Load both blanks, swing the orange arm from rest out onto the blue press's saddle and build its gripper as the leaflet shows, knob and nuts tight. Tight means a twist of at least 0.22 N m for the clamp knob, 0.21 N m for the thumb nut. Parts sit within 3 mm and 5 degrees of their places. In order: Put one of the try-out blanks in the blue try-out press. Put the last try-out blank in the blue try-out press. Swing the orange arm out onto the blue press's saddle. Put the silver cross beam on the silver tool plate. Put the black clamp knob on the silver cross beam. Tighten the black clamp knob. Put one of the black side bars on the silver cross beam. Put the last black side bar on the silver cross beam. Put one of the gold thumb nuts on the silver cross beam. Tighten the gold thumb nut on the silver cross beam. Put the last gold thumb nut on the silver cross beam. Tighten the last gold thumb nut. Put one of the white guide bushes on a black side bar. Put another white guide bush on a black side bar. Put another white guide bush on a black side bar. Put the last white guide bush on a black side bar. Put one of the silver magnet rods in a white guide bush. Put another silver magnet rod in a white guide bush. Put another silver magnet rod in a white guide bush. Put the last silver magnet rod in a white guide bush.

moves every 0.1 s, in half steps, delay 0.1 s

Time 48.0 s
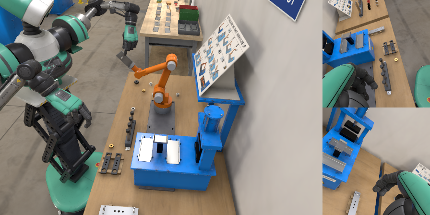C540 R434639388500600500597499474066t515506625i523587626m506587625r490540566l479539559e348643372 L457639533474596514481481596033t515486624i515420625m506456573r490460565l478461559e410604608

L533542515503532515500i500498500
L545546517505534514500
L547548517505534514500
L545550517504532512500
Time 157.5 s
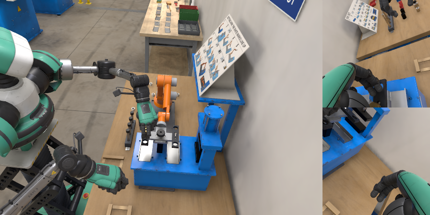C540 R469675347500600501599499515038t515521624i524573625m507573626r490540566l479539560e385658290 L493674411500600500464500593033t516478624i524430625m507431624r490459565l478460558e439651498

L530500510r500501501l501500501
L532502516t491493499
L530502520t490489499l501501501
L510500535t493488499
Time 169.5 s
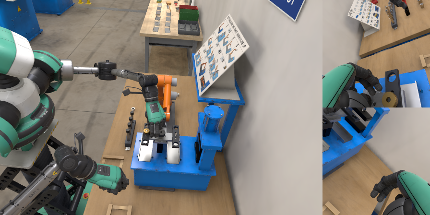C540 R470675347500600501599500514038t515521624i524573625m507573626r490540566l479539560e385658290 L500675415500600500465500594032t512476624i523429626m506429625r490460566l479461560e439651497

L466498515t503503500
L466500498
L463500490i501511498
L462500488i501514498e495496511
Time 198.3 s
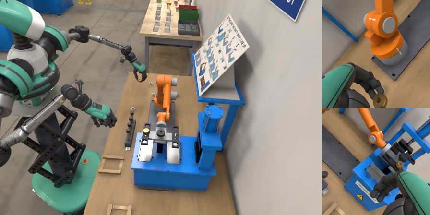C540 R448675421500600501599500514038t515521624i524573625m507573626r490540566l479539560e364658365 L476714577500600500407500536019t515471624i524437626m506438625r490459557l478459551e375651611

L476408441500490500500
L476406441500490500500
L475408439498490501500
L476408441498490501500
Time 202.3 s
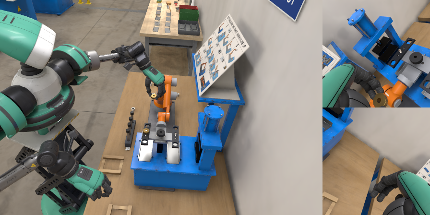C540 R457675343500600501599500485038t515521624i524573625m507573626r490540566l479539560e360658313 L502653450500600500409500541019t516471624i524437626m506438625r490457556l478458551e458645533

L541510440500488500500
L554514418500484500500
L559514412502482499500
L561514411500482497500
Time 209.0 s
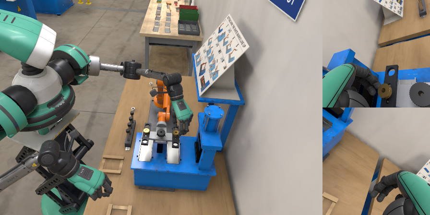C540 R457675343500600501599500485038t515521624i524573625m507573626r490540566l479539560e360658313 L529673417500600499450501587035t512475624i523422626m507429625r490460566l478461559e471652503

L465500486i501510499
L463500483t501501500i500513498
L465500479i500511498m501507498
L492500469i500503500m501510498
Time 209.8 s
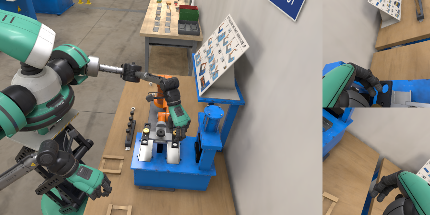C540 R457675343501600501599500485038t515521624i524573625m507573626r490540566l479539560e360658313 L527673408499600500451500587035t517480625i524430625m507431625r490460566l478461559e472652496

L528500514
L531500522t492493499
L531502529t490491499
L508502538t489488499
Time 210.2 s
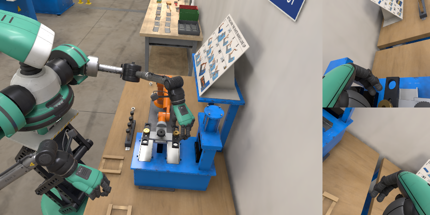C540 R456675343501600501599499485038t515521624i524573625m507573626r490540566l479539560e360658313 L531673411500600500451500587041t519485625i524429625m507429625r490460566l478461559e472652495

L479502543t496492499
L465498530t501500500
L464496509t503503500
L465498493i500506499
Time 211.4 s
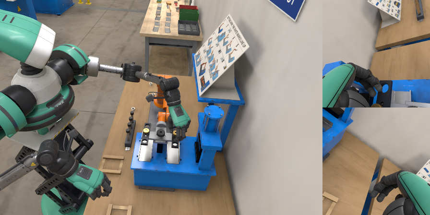C540 R457675343501600501599500485038t515521624i524573625m507573626r490540566l479539560e360658313 L527673408499600500451500587035t517480624i524430625m507432624r490460566l478461559e472652497

L528500514t497495500i500499500m500497501
L531502522t493493500
L532502524t490490499
L523502515t490487498
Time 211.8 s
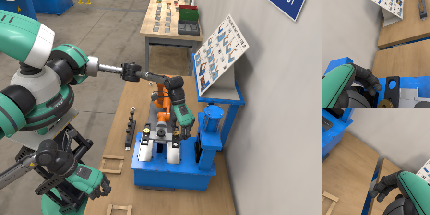C540 R456675343501600501599499485038t515521624i524573625m507573626r490540566l479539560e360658313 L532673411500600500451500587042t518485625i524429625m507429625r490460566l478461559e472651495

hold
Lt501500500
Lt503503501
hold
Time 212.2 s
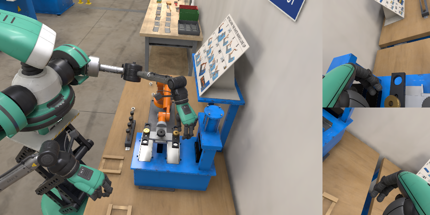C540 R457675343500600501599500485038t515521624i524573625m507573626r490540566l479539560e360658313 L534673412500600500451500587031t512475624i524429625m507429625r490460566l478461559e473651495

Lt502502500
L501502502
Lt501501500
L498500501
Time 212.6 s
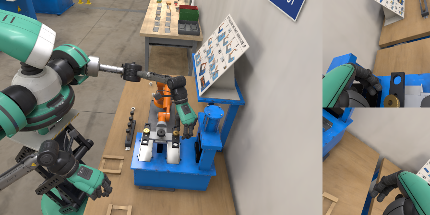C540 R457675343501600501599500485038t515521624i524573625m507573626r490540566l479539560e360658313 L534673412500600500451500587034t515477624i524429625m507429625r490460566l478461559e472651496

hold
hold
hold
L485498523
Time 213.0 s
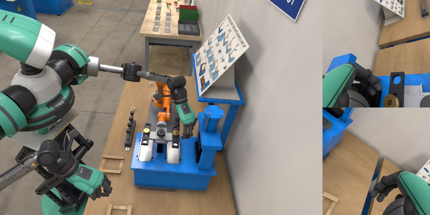C540 R457675343501600501599500485038t515521624i524573625m507573626r490540566l479539560e360658313 L534673412500600500451500587035t515478624i524429625m507429625r490460566l478461559e472651496

L471498541
L466498532
L467498509
L465500493i500507499
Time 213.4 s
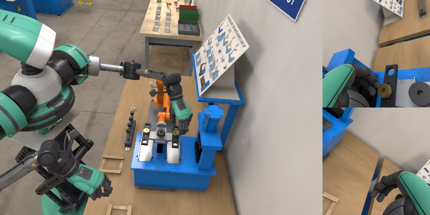C540 R457675343500600501599500485038t515521624i524573625m507573626r490540566l479539560e360658313 L529673418501600499451501587039t515478624i523420626m507429625r490460566l478461559e471653503

L465500486503502500500i501512499
L461500484i500514498m500503499
L464500482i499513498m501508498
L493502470i499504500m501511498
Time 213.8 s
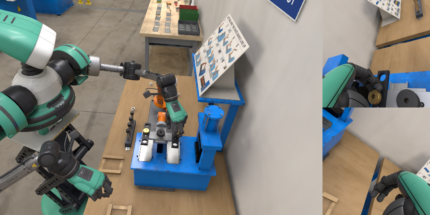C540 R457675343500600501599500485038t515521624i524573625m507573626r490540566l479539560e360658313 L522673414501600500451500587038t515478624i524431625m506420627r490460566l478461559e470654504

L526502461i500498501m500511498
L539500469i500495501
L535500487m500499500
L530500503
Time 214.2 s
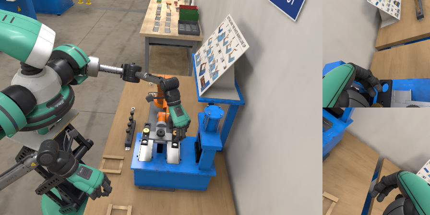C540 R457675343501600501599500485038t515521624i524573625m507573626r490540566l479539560e360658313 L527673408500600501451499587035t517480625i524430625m506432625r490460566l478461559e472653496

L528500514m500497501
L531500522t493493499
L529502529t491490499m500499500e501492514
L507502537t491488498
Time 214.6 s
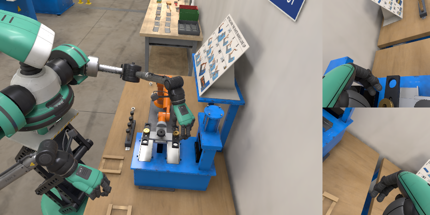C540 R457675343501600501599499485038t515521624i524573625m507573626r490540566l479539560e360658313 L532673411500600500451500587040t517484625i523429625m506429626r490460566l478461559e472652495

L479502543t497494499
L465498530t501501500
L464496509t503503501
L465498493i501506499
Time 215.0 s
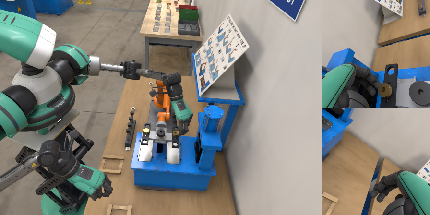C540 R457675343500600501599500485038t515521624i524573625m507573626r490540566l479539560e360658313 L529673418501600500451501587036t513475624i523421626m506429625r490460566l478461559e471653503

L465500486i501512499
L463500483i500514498
L463500480i499513498m501507499
L490500470m501511498
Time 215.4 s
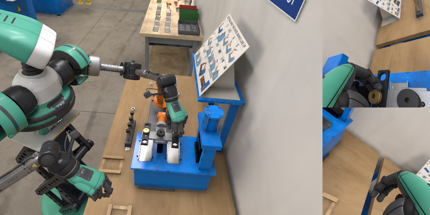C540 R458675343500600501599500485038t515521624i524573625m507573626r490540566l479539560e360658313 L523673414501600500451500587038t515478625i524430625m506420627r490460566l478461559e471654504

L523500461i500498501m500511498
L539500469i500496501
L537502486i500496501m500499500
L530500503m500497501
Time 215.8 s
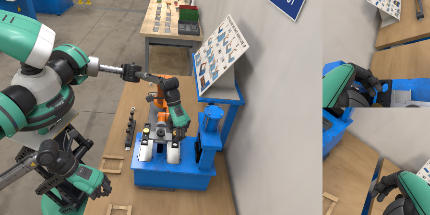C540 R457675343501600501599500485038t515521624i524573625m507573626r490540566l479539560e360658313 L527673408500600501451499587035t517480625i524430625m506432625r490460566l478461559e472653497

L528500514i500499500
L531502522t492493499
L527502527t491490498
L506502535t492488498
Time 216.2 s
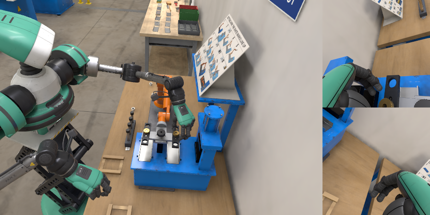C540 R457675343501600501599499485038t515521624i524573625m507573626r490540566l479539560e360658313 L532673411500600500451500587039t516483625i524429625m506429626r490460566l478461559e472652495

L479502543t499495499
L465498530t502501500
L465496510t503503501
L465498493e496498515
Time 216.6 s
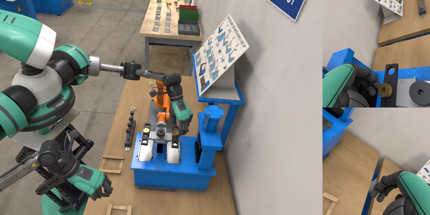C540 R457675343500600501599500485038t515521624i524573625m507573626r490540566l479539560e360658313 L529674418501600500451501587036t514476624i523421626m506429626r490460566l478461559e471654503

L465500486i500511499
L461500484i500514498
L462500478i499514498m501506498
L492500469i500507499m501511497
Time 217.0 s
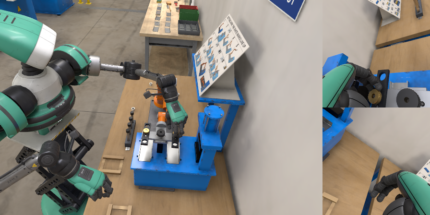C540 R458675343500600501599500485038t515521624i524573625m507573626r490540566l479539560e360658313 L523674414501600500451500587038t515478625i524430625m506420627r490460566l478461559e470654505

L525500459i500498501m500511497
L538500470i500495501m500504499
L536502488m500499501
L531500505
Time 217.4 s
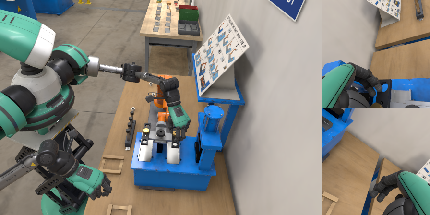C540 R457675343501600501599500485038t515521624i524573625m507573626r490540566l479539560e360658313 L527674408500600501451499587034t517480625i524430625m506431624r490460566l478461559e472653497

L528500514t496496499m500498501
L530500520t492493499
L531502522t490490498m500499500
L521502515t492489498
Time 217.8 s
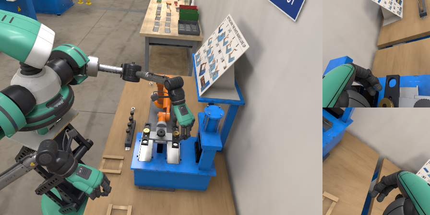C540 R457675343501600501599499485038t515521624i524573625m507573626r490540566l479539560e360658313 L532673411500600500451500587039t517483625i524429625m506429625r490460566l478461559e472652495

Lt498495499
Lt502501501
hold
L498498501t502502501
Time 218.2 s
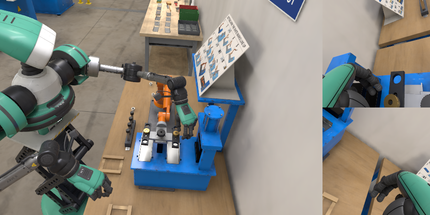C540 R457675343500600501599500485038t515521624i524573625m507573626r490540566l479539560e360658313 L534674412500600500451500587033t513476624i524429625m506429625r490460566l478461559e473652496

Lt501501500
L494500512
L479498533
L468498538498500501500
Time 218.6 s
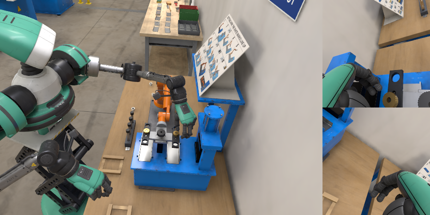C540 R457675343500600501599500485038t515521624i524573625m507573626r490540566l479539560e360658313 L533674414500600500451500587034t515477624i524429625m506429625r490460566l478461559e472652497

L465498520
L466500500
L465500489i501510499
L464500484i501514499
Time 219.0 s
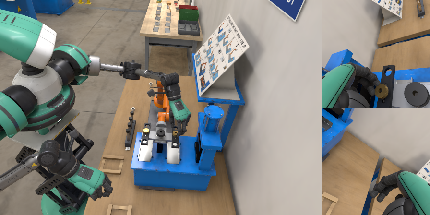C540 R458675343500600501599500485038t515521624i524573625m507573626r490540566l479539560e360658313 L527674417501600499451501587040t515477624i524418626m506427626r490460566l478461559e470654504

L460500482i500515498
L477502475i499511498m501510498
L510500463i499501500m501512498
L534500465i500496501m500509498
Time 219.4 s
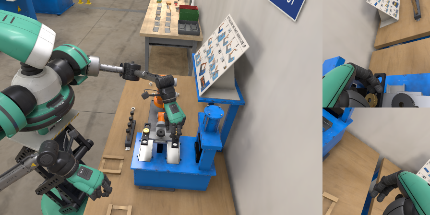C540 R457675343501600501599500485038t515521624i524573625m507573626r490540566l479539560e360658313 L522674412500600499451501587032t515478624i524434624m506427625r490460566l478461559e471655503

L538502477i500495501m500501500
L534502495m500498500
L529500509m500497501
L529500519t495494499e502490503
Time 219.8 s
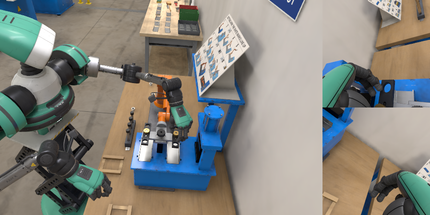C540 R457675343501600501599499485038t515521624i524573625m507573626r490540566l479539560e360658313 L529674408499600500451500587039t521484625i524429625m507430625r490460566l478461559e472653495

L532502524t492491499
L520502530t492489499
L491500542t495490499
L470498540t500499500
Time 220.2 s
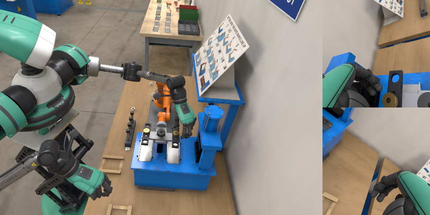C540 R457675343500600501599500485038t515521624i524573625m507573626r490540566l479539560e360658313 L533674414500600500451500587032t513476624i524429625m507429625r490460566l478461559e472652497

L465498520t502502500
L466500500
L465500489t502502500i501509499
L463500483i500514499
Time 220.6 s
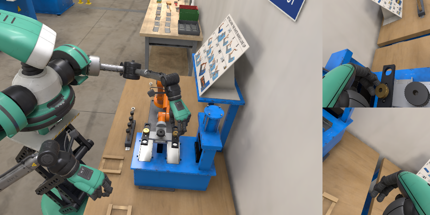C540 R457675343500600501599500485038t515521624i524573625m507573626r490540566l479539560e360658313 L527674417501600499451501587039t514477624i524418626m506427626r490460566l478461559e471654505

L459500481i499515498
L474500475i499512498m501509498
L507500462i500501499m501511497
L533502464i500496501m500509498
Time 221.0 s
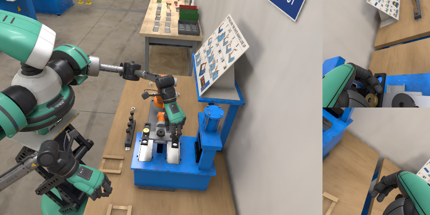C540 R457675343501600501599500485038t515521624i524573625m507573626r490540566l479539560e360658313 L522674412500600499451501587032t515477624i524434624m507427626r490460566l478461559e471654503

L539502479m500501500
L535502497i500497501m500498501
L529498509
L529500519t494495499
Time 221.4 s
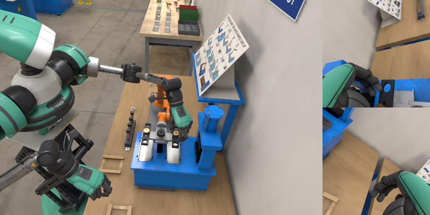C540 R457675343501600501599500485038t515521624i524573625m507573626r490540566l479539560e360658313 L529674408499600500451500587039t522483625i524429625m507430625r490460566l478461559e472653495

L532502524t491492499
L519502533t490489499
L491500542t494491499
L471498539t500499500e489504553
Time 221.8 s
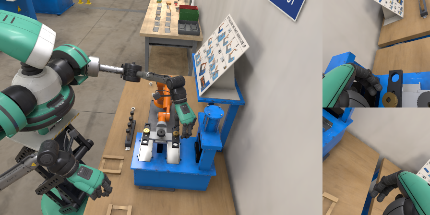C540 R457675343500600501599500485038t515521624i524573625m507573626r490540566l479539560e360658313 L533674414500600500451500587032t513476624i524429625m507429625r490460566l478461559e472653497

L464496519t503502500
L464498499
L463500487t502502500i501509499
L463500483i501513499
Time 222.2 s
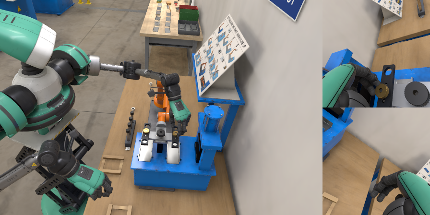C540 R458675343500600501599500485038t515521624i524573625m507573626r490540566l479539560e360658313 L527674417501600499450501587039t515477624i523418626m506428626r490460566l478461559e470653505

L456500480i500515498
L466500468i499516497m501504499
L494500455i499513497m502509498
L526498461i500499500m501508498
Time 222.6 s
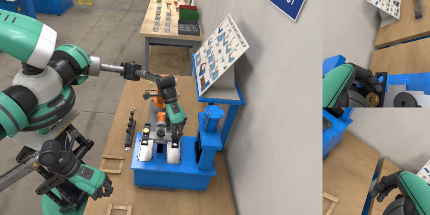C540 R457675343500600501599500485038t515521624i524573625m507573626r490540566l479539560e360658313 L523674412500600499451500587033t515478624i524434624m506426626r490460566l478461559e471654503

L536500478i500494502m501502500
L536502498m500499500
L533500511
L529500519t494496500
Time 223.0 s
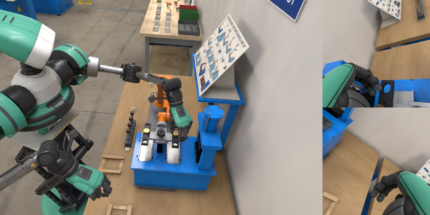C540 R457675343501600501599500485038t515521624i524573625m507573626r490540566l479539560e360658313 L529674408499600500451500587038t522482625i524429625m507430625r490460566l478461559e472652495

L531502525t491494500
L517504527t486493500
L486510518t487492499
L470506507500492500500t492494499
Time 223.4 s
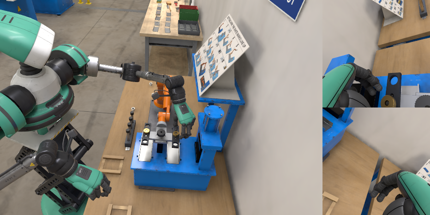C540 R457675343501600501599499485038t515521624i524573625m507573626r490540566l479539560e360658313 L531674413500600500451500587034t515478625i524429626m506429625r490460566l478461559e472652496

L478498501500476500500t499499500
L490496500502466499500t503502500
L494498499502464499500t505503500
L500498500500462500500e501492504
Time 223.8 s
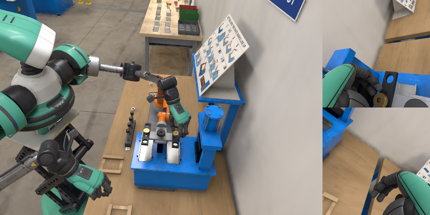C540 R457675343501600501599500485038t515521624i524573625m507573626r490540566l479539560e360658313 L527674413500600500436500577032t513476624i524429626m506429625r490460566l478461559e471654501

L503500500500462500500
L503500500500462500500
L500500500500464500500
L497498500500472500500
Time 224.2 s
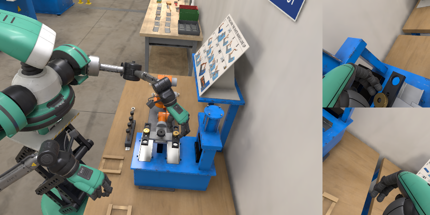C540 R457675343500600501599500485038t515521624i524573625m507573626r490540566l479539560e360658313 L528674413500600499417500555034t515478624i524429626m506429625r490460566l478461559e472653500

L497498500500486500500
hold
hold
L500502500502500499500t500498500i500503500m500502500
L498504501503500500500t500496500i500506500m500504500
